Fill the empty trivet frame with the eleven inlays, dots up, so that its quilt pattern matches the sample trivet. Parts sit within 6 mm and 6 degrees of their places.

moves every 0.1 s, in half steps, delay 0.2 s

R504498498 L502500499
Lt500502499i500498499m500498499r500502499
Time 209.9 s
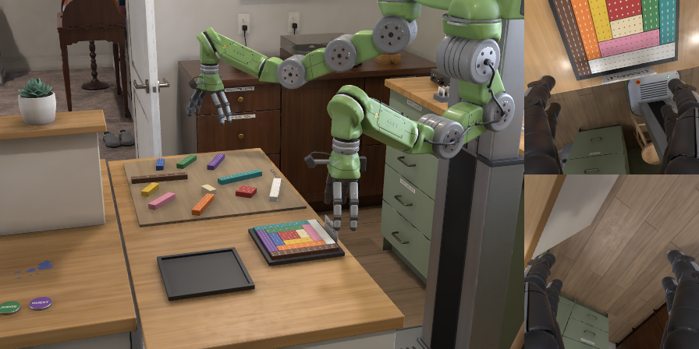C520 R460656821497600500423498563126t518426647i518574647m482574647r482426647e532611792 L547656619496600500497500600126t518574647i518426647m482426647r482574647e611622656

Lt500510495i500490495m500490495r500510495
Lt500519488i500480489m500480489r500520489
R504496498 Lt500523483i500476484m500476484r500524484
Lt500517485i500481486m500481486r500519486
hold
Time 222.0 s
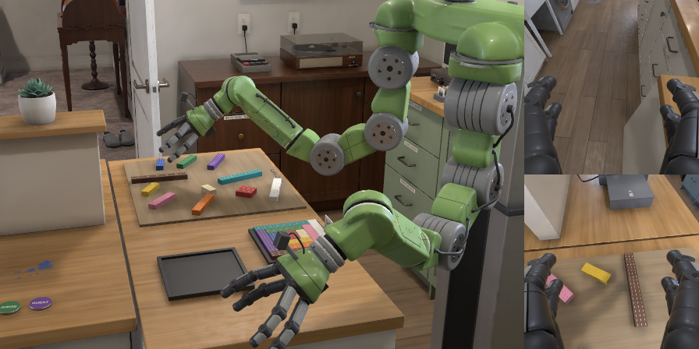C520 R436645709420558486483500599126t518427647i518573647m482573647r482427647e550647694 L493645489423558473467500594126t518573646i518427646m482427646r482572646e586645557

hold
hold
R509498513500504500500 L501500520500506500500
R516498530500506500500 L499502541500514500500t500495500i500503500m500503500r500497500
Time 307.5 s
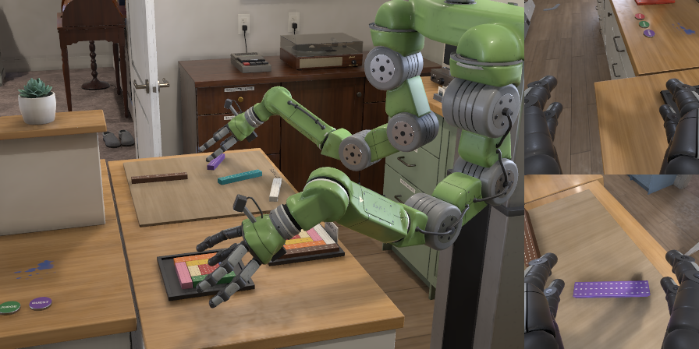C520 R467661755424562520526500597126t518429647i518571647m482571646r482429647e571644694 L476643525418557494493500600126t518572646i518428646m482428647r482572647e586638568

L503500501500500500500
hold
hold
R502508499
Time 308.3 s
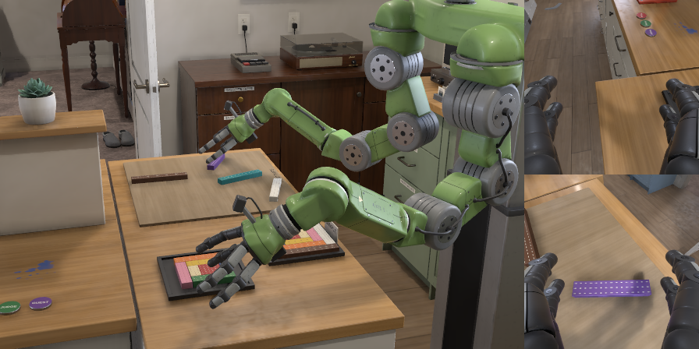C520 R467663755424562520526500597126t518429647i518571647m482571646r482429647e571644694 L476643525418557494492500600126t518572646i518428646m482428647r482572647e586638568

R502516499
R502508499
hold
hold
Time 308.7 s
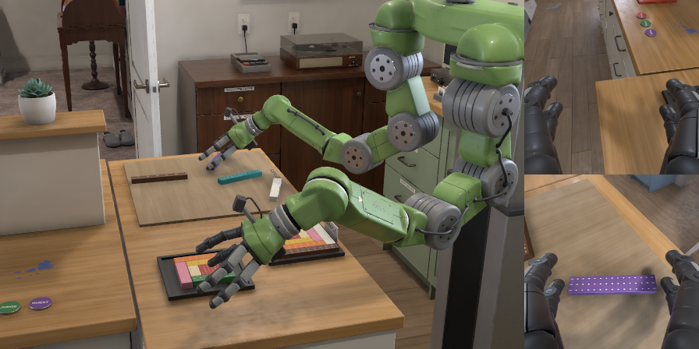C520 R467668755424562520526500597126t518429647i518571647m482571646r482429647e572646693 L476643525418557494492500600126t518572646i518428646m482428647r482572647e586638568

Rt500503500i500497500m500497500r500502500
Rt500505500i500495500m500495500r500504500
Rm500495500r500504500
Rt500503500i500496500m500495500r500504500
Rt500502500i500496500m500496500r500504500
Rt500502500i500496500m500497500r500504500
Rt500503500m500499500r500500499
Rt500500501i500498500m500496501r500502500
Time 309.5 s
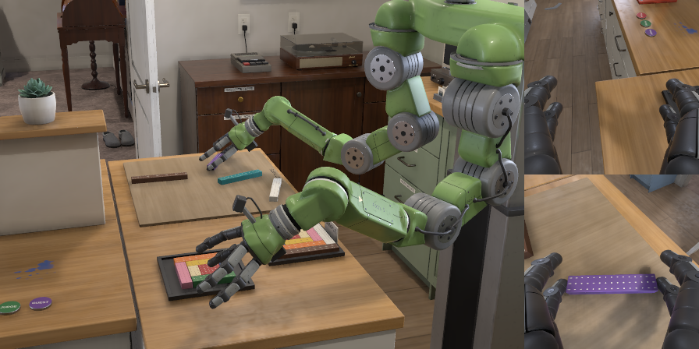C520 R467668755424562520526500597113t518435647i518564647m482564647r482435647e572646693 L476643525418557494492500600126t518572646i518428646m482428647r482572647e586638568

Rt500506501i500489502m500486502r500512502
Rt500513502i500478502m500475502r500524503
Rt500517502i500474502m500471502r500529503
Rt500496498i500510498m500501500r500502500
hold
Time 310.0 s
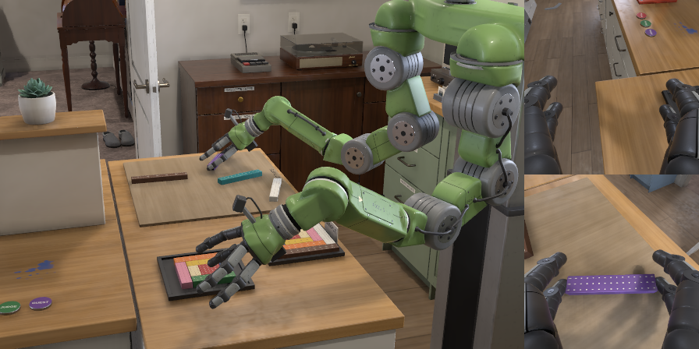C520 R467668755424562520526500597094t518442648i518552649m482562647r482436647e572646693 L476643525418557494492500600126t518572646i518428646m482428647r482572647e586638568

R503494501
R503490501t500496499r500503500
R503484501m500498500
R502482499m500497500
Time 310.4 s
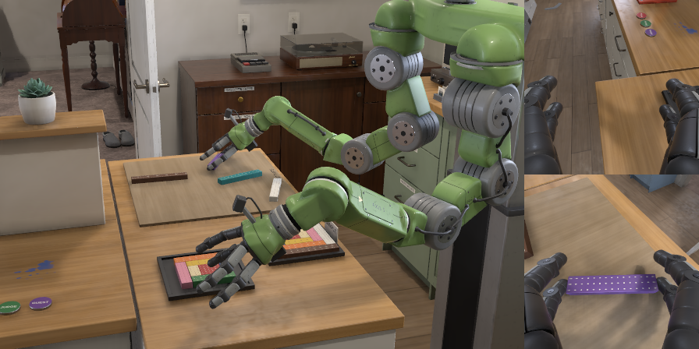C520 R467668755424562520526500597104t518439647i518559647m482564646r482436646e572646693 L476643525418557494492500600126t518572646i518428646m482428647r482572647e586638568

R502486499r500503500
Rm500496501r500503501
Rr500504501
Rm500496501
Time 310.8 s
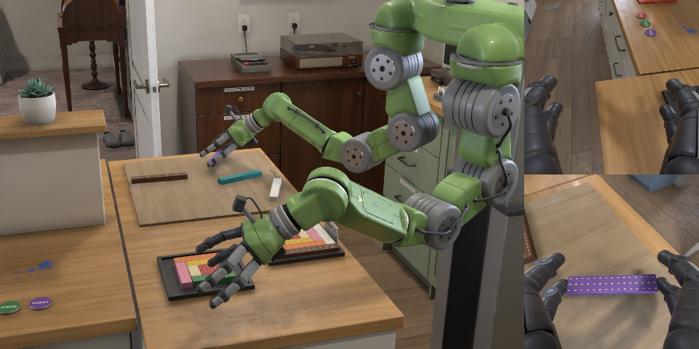C520 R467665755424562520526500597108t518438646i518562647m482564646r482436646e571645693 L476643525418557494492500600126t518572646i518428646m482428647r482572647e586638568

Rm500495501
Rr500505501
R500488500
R500470500m500494501
R485458485498496501500
R459456461498492501500r500506501
R434466431500488500500m500494501 L502498499
